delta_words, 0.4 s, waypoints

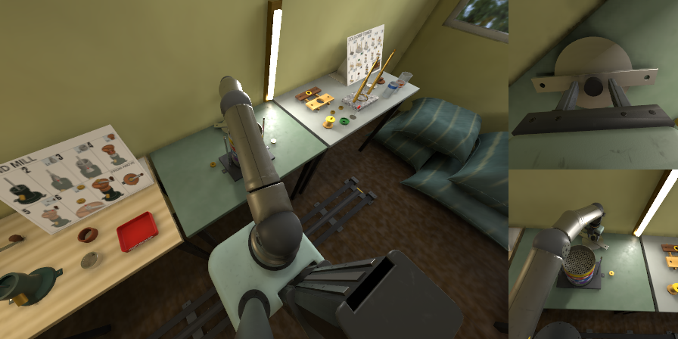R -125 687 783, 0 100 0, 100 0 8, 52. Camera 731, 0 84 54, 100 0 0

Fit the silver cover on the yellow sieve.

R right 1 down 8
